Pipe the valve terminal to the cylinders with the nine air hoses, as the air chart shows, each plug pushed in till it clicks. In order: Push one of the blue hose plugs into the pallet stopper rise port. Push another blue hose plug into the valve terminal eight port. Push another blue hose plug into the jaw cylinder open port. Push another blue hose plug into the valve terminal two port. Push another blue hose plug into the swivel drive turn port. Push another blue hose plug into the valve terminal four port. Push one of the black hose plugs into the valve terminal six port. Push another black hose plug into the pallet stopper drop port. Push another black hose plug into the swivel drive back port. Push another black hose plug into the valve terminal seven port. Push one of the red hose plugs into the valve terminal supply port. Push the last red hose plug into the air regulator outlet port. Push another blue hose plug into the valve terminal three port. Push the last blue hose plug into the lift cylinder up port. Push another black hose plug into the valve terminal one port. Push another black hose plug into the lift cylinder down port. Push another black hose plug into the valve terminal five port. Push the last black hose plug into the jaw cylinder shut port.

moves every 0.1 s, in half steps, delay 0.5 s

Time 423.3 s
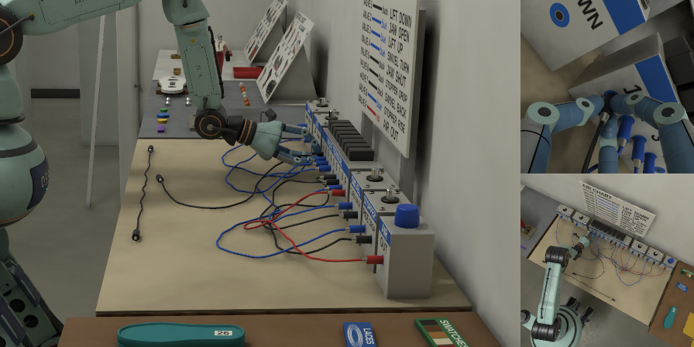C516 R533626740594532506522452415008t500488645i511506645m491506645e449524721

R490500501t500498500i500501500m498500499
R478498501t500494501i505503502m493503501
R457494497t500494501i505503502m493503501
R446482492500496500500t500495501i505503502m493503502
R459460491497484501500t500498500i502501500m495502501
R475440491495472504500t500501500m499500501
R486438491494466506500t500501500m501499500
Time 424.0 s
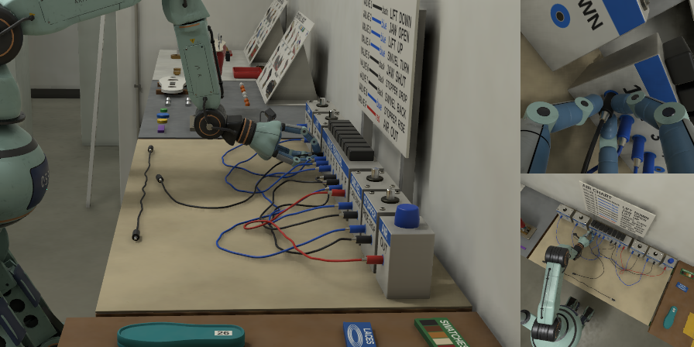C516 R532626740594533506522452415013t500485646i513508646m489507645e448523722

R491448492494464506500m501500500
R491462492493464503500
R488476490493464503500
R480490490494464506500
